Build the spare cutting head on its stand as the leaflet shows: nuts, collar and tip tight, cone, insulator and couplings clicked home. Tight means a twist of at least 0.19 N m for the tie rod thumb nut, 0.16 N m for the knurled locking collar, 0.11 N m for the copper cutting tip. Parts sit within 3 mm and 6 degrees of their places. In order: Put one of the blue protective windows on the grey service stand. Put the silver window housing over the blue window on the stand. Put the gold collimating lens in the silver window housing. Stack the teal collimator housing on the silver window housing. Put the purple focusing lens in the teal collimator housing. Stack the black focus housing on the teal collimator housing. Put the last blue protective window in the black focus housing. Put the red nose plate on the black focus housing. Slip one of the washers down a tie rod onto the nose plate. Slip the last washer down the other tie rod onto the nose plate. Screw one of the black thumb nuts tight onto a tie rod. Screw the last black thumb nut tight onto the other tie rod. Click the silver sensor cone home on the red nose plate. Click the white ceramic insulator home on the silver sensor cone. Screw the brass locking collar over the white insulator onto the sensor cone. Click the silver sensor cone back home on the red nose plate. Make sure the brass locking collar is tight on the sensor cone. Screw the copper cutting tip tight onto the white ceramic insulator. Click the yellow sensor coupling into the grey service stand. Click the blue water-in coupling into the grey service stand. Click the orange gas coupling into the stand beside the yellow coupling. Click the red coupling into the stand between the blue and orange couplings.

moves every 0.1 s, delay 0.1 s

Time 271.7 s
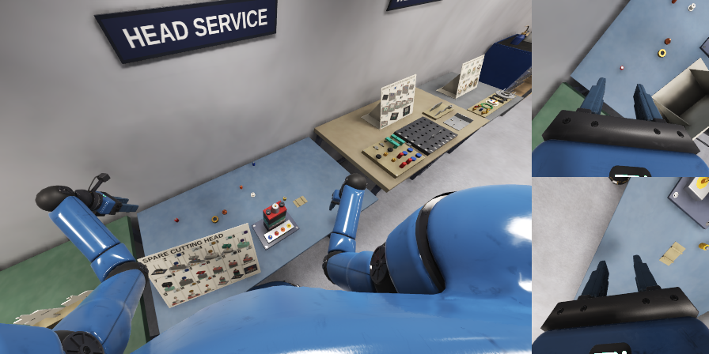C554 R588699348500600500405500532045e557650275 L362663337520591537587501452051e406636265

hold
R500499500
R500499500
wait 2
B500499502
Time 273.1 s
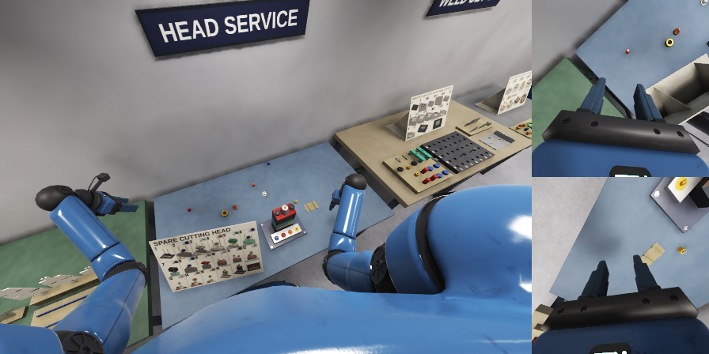C554 R588698348500600500405500532045e557650276 L362663337520591537587501451051e406636263

B497481569
B497480573
B497479576
B497478579
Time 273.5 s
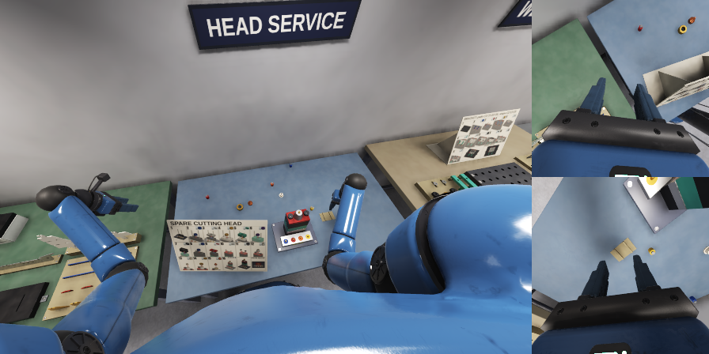C554 R588698348500600500405500532045e557650277 L362663337520591537587501451051e406636262

B497478579
B498479579
B498479578
B497479576
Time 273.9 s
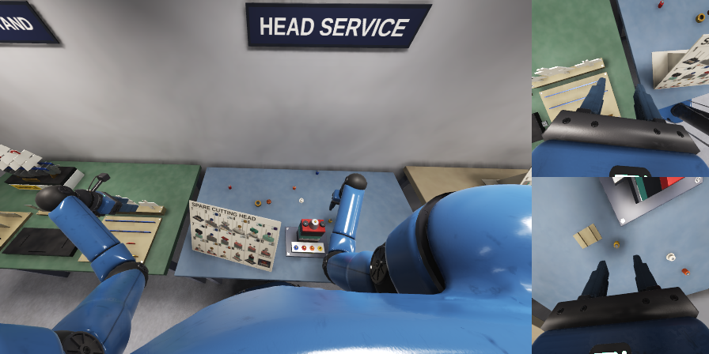C553 R588698348500600500405500532045e557650277 L361662337520590537587501451051e406636263

B497480572
B498482568
B498483562
B497484556
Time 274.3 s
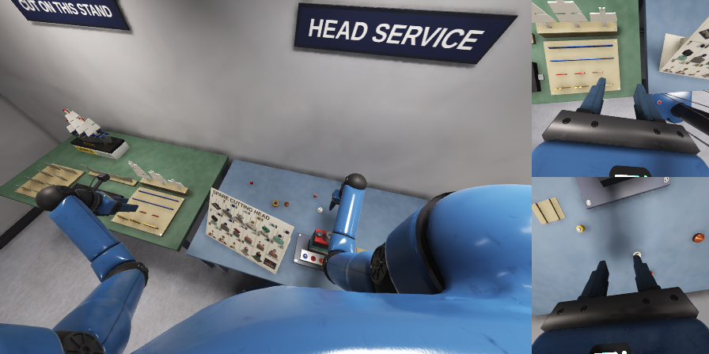C553 R588698348500600500405500532045e557650276 L362663337520590537587501451051e406636263

B498486549
B498489542
B498491534
B499494525
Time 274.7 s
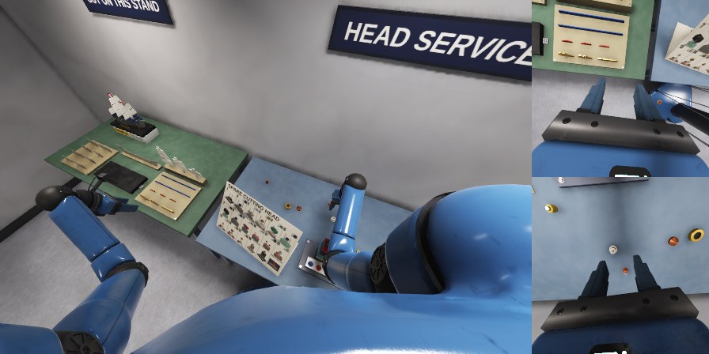C554 R588698348500600500405500532045e557650275 L361663337520591537587501451051e406636264

B500496516
hold
hold
hold
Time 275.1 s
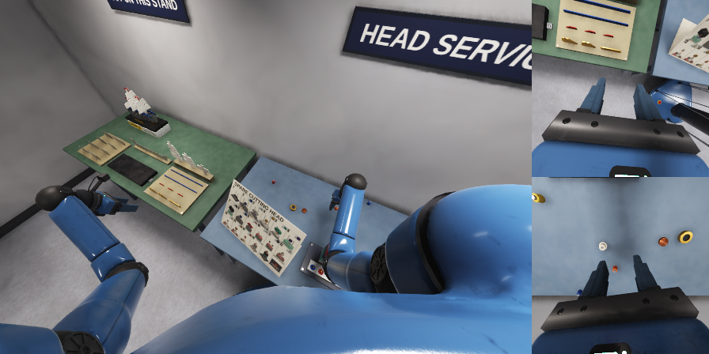C554 R588698348500600500405500532045e557650275 L362663337520590537587501451051e406636265

hold
R502496499498495501500
R504495498496490501500
R507503497493485501500
